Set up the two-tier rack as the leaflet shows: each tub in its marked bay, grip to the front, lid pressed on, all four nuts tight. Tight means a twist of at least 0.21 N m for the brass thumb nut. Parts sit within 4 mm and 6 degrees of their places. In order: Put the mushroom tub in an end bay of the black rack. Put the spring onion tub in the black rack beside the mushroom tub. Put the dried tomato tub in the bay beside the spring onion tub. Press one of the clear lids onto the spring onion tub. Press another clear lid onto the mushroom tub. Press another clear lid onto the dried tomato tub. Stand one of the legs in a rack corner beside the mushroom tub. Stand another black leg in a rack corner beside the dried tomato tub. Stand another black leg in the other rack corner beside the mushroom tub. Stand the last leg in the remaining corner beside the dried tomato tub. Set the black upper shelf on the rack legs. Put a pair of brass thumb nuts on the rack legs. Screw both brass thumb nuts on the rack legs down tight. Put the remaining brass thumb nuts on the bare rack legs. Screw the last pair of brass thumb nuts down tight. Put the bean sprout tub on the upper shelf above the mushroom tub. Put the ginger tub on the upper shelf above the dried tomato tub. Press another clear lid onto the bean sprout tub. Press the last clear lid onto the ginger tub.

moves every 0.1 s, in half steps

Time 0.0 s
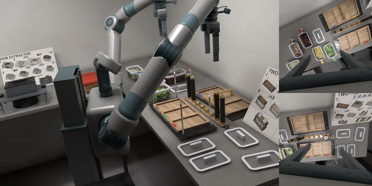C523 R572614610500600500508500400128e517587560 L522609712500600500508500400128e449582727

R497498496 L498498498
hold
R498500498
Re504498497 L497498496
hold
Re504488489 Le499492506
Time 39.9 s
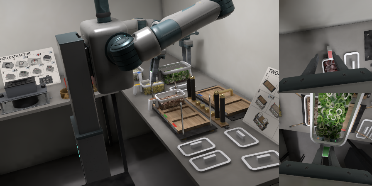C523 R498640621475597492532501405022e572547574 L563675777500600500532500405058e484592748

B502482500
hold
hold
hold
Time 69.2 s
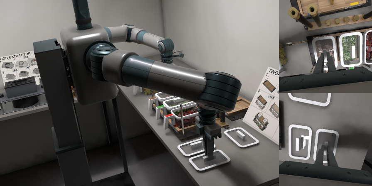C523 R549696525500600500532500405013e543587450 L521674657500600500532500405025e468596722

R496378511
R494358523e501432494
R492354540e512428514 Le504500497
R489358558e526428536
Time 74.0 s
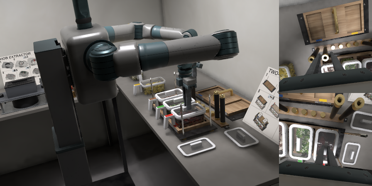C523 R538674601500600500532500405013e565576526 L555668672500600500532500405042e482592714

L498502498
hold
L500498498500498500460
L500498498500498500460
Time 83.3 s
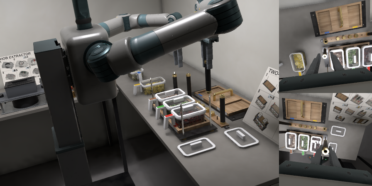C523 R562618587501600500532500405026e559545502 L541645683501600500532500405042e464580726

L592534507
L560546504
L527538502
hold
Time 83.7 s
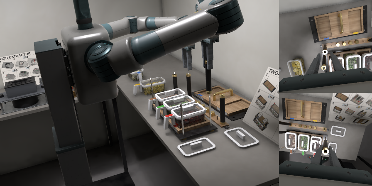C523 R562619587500600500532500405026e559545502 L551652684500600499532499405042e474584721

hold
hold
hold
hold
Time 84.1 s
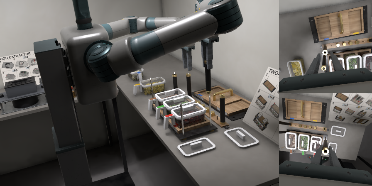C523 R562618587500600500532500405026e559545502 L551652684501600500532500405042e474584721

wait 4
R498498498
hold
hold
R502496502 L498514500
R505494503500498498500 L498532502500500502500
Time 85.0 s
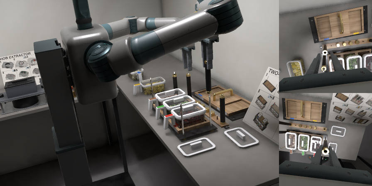C523 R563618587500600500532500405026e559545502 L551653684501600500532500405042e474584721

R505494503 L496556503e509526492
R502498502 L496570503e507530493
R500508500 L496568501
R498518498 L498554498
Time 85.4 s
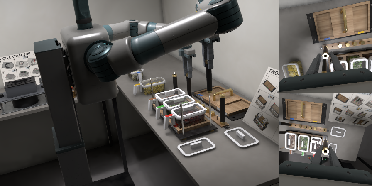C523 R563619588501600500533499405026e560545503 L551663684499600500532500405042e474589720

R497524496 L498534498
R497526496 L498518498502500500460
R499526496 L498506498502500500460
R500526498 L498500498500500500475
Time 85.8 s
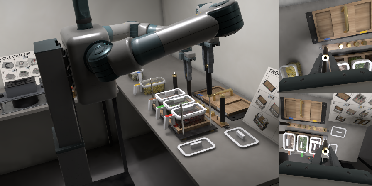C523 R563624587501600500533499405026e560548503 L551668684499600500532501405026e474591720

R498518498
R498510498
hold
hold
hold
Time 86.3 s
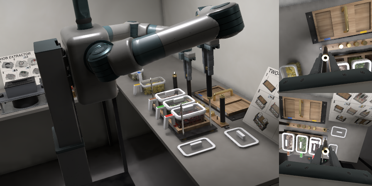C523 R563626587501600500533499405026e561549503 L551668684500600500532500405026e474591720

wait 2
R498516500 L500480498
R498538500e506518509 L501458496
R498570500 L501426496
R500590498 L497404496
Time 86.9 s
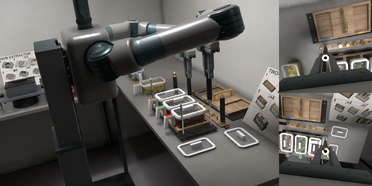C523 R563632588501600499533499405026e562552503 L551663684499600500532500405026e474589720

R500606498 L493382495
R498612498502500500500 L489364496e501432504
R497608496 L483350495
R497602496e509560515 L475344494
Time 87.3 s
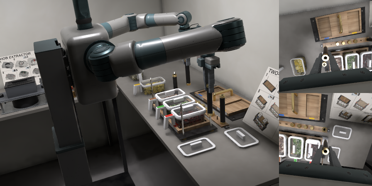C523 R563651588501600500532500405026e564563505 L550642684500600500532500405026e473578721

R499584496 L462348488
R500564498 L444358483
R500542498 L419376475
R500526498500500500516 L396396470e445444521
